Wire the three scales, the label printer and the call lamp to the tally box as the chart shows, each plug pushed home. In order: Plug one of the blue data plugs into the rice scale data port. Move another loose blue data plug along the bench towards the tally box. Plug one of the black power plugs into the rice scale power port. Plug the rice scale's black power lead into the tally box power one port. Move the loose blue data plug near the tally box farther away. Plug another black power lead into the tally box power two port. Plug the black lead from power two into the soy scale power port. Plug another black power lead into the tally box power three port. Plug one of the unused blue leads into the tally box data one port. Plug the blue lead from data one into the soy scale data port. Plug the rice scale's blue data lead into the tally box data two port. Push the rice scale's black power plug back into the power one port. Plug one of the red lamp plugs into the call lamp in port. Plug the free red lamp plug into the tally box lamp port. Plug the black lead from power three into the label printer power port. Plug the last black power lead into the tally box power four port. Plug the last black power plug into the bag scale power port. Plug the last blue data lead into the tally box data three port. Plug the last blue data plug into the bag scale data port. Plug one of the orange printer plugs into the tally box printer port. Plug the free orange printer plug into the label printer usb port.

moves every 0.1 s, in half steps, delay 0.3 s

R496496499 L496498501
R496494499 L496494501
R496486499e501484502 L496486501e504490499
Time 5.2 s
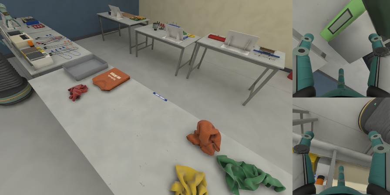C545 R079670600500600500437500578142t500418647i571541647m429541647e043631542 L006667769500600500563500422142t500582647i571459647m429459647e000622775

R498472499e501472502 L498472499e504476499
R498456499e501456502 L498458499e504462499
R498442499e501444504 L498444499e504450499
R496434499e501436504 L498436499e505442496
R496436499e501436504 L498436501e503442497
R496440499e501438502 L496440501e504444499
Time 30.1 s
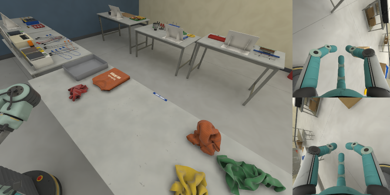C545 R288657120556567451450574545027t500479646i519511647m482511647e189591134 L398657245556567452550426455027t500522646i518489646m482489647e371600344

B564499500
B564499499
B564499499
B563498499
B562498499
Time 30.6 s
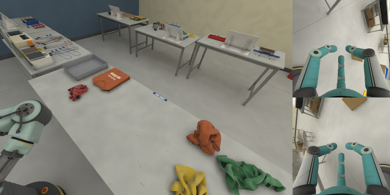C545 R312657097556567451450574545027t500479646i519511647m482511647e213591112 L422657222556568451550426455027t500522646i518489646m482489647e395600321

B562499499
B561499500
B560499500
B558499499
B557499499
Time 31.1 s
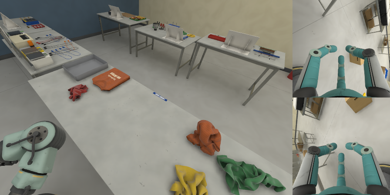C545 R335657074555567451450574545027t500479646i519511647m482511647e237591090 L446657199555567451550426455027t500522646i518489646m482489647e420600298

B555499499
B553499500
B551499500
B550499500
B548499499
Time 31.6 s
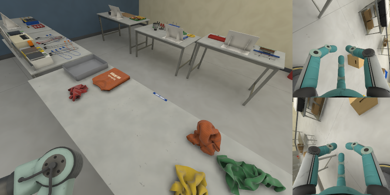C545 R357657054555567451450574545027t500479646i519511647m482511647e259591069 L468657178555568451550426455027t500522646i518489646m482489647e442600278

B546499499
B543499499
B541499500
B538499500
B535499499
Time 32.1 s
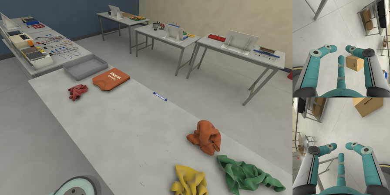C545 R375657037555567451450574545027t500479646i519511647m482511647e277591052 L487657161555568451550426455027t500522646i518489646m482489647e461600260

B532499499
B530499500
B528500500
B525500500
B521500500
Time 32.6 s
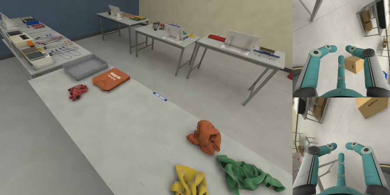C545 R389657024555567451450574545027t500479646i519511647m482511647e291591039 L500657148555568451550426454027t500522646i518489646m482489647e475600246

B518499500
B515499499
B512500500
B509500500
B506500500
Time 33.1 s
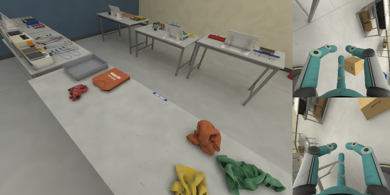C545 R397657016555567451450574545027t500479646i519511647m482511647e300591030 L509657140555568451550426454027t500522646i518489646m482489647e484600238

hold
B502500500
B504499501
B508499501
B512499502
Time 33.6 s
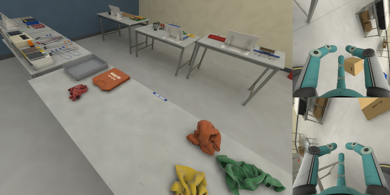C545 R400657014555567451450574545027t500479646i519511647m482511647e303591027 L511657138555568451550426454027t500522646i518489646m482489647e487600235

B516499502
B520498503
B523498503
B527497504
B530497505
